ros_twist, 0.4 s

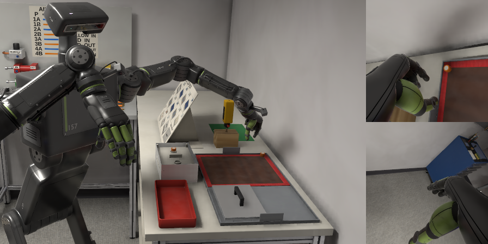R 461 -168 364, 0 0 -100, 100 0 0, 96, tips 15 -12 123, 21 106 124, 4 106 125, -13 107 122, -28 104 102. L 272 748 112, -14 1 -99, -7 -100 0, 21, tips 15 -22 124, 15 -72 125, 7 -43 74, -10 -40 66, -21 -39 60. Base. Camera 1167 -741 754, -62 71 -33, 74 67 5

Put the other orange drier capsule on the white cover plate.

right_twist: {linear: {x: 0.000, y: -0.002, z: 0.000}, angular: {x: 0.00, y: 0.00, z: 0.00}}
right_gripper: {position: 0.096}
right_thumb: {thumb_x: 0.000, thumb_y: 0.000, thumb_z: 0.000}
right_index: {index_x: 0.000, index_y: 0.000, index_z: 0.000}
right_middle: {middle_x: 0.000, middle_y: 0.000, middle_z: 0.000}
right_ring: {ring_x: 0.000, ring_y: 0.000, ring_z: 0.000}
right_little: {little_x: 0.000, little_y: 0.000, little_z: 0.000}
left_twist: {linear: {x: 0.032, y: 0.068, z: -0.021}, angular: {x: 0.00, y: 0.00, z: 0.00}}
left_gripper: {position: 0.021}
left_thumb: {thumb_x: 0.000, thumb_y: 0.000, thumb_z: 0.000}
left_index: {index_x: 0.000, index_y: 0.000, index_z: 0.000}
left_middle: {middle_x: 0.000, middle_y: 0.000, middle_z: 0.000}
left_ring: {ring_x: 0.000, ring_y: 0.000, ring_z: 0.000}
left_little: {little_x: 0.000, little_y: 0.000, little_z: 0.000}
cmd_vel: {linear: {x: 0.000, y: 0.000}, angular: {z: 0.000}}
